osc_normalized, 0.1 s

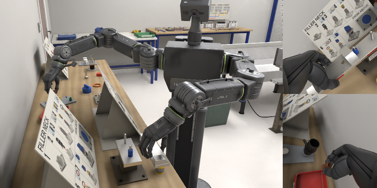R 254 -652 167, 0 0 -100, 95 -31 0, 11, tips 13 27 105, 19 51 105, 5 51 106, -8 35 47, -18 35 43. L 625 -105 171, 0 -1 -100, -47 89 -1, 40, tips 12 -13 105, 17 -65 106, 3 -66 105, -11 -66 102, -23 -61 91. Base. Camera 1243 -27 618, -91 -17 -39, -19 98 1

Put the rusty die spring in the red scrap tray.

[-0.063, -0.050, -0.105, -0.012, -0.008, 0.006, 1.00, 0.000, 0.000, 0.000, 0.000, 0.000, 0.000, 0.000, 0.000, 0.000, 0.000, 0.000, 0.000, 0.000, 0.000, 0.000, 0.000, 0.000, 0.000, 0.000, 0.000, 0.000, 0.40, 0.000, 0.000, 0.000, 0.000, 0.000, 0.000, 0.000, 0.000, 0.000, 0.000, 0.000, 0.000, 0.000, 0.000, 0.000, 0.000, 0.000, 0.000]
